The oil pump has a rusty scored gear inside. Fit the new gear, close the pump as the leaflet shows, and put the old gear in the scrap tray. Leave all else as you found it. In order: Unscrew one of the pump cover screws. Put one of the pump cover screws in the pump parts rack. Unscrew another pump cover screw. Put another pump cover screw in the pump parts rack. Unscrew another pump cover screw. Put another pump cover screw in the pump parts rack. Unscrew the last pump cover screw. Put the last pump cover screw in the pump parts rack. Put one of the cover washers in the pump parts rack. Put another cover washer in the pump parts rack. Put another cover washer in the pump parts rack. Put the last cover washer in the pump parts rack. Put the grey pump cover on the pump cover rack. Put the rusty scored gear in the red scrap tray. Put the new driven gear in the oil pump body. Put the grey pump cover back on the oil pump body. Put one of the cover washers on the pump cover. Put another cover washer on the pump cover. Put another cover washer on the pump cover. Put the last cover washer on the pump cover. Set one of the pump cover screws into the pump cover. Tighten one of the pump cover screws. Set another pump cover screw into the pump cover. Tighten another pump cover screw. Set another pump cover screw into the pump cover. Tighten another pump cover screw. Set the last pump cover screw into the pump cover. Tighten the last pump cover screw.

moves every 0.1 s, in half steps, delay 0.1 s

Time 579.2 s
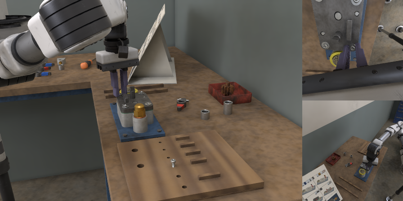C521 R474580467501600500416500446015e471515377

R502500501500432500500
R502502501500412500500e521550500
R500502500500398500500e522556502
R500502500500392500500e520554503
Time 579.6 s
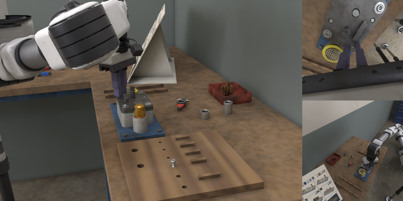C521 R474580467500600500455500410015e473522376

R500502500500392500500e517550505
R500502500500392500500e517548507
R500502500500390500500e516546509
R500502500500390500500e505514504
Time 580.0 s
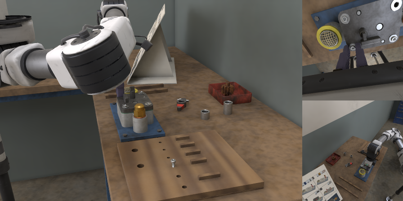C521 R474580467500600500542500409015e478535377

R500502500500390500500e501504502
R500502500500390500500e500498500
R500502500500390500500e500502500
R500502500500392500500e502506501
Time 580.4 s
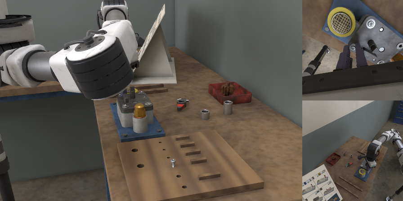C521 R474580467500600500595500467015e478535378

R500500500500392500500e498500499
R502502501500390500500e500500500
R500502500500390500500e497494497
R500502500500390500500e502506501
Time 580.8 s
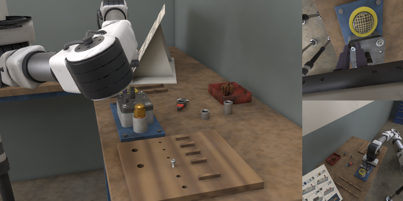C521 R474580467500600500593500536015e478535378

R501500498500392500500e497496497
R500500500500392500500e500502500
R500500500500390500500e500498500
R500500500500390500500e500502500
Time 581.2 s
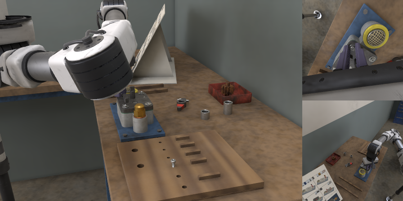C521 R474580466500600500540500592015e478535377

R500500500500390500500e502506501
R500500500500390500500e500500500
R502500501500392500500e500498500
R500502500498392499500e498490499
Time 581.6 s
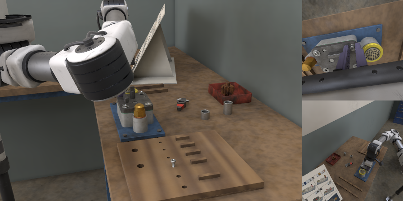C521 R474580467500600500461500592015e478536377

R500500500500392500500e501506502
R500500500500402500500
R500502500500416500500
R500502500500436500500
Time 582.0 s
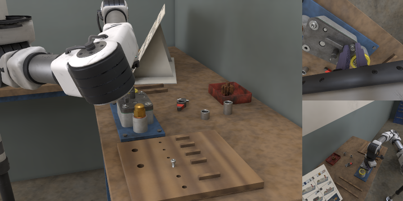C521 R474580467500600500407500536015e479539378

R500500500500458500500
R502500501500480500500
hold
hold
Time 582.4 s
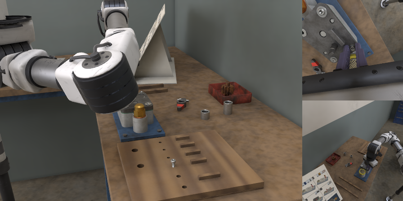C521 R474580467500600500401500517015e480542379

R498500499500500500500
R498500499500500500485
R500500500
hold
hold
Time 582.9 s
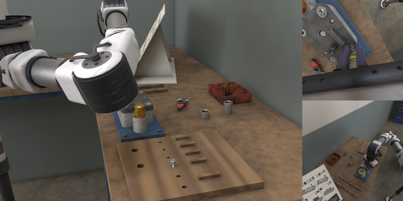C521 R474580467500600500401500517015e480542379

hold
hold
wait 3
R500500500500510500500
R500500500500524500500
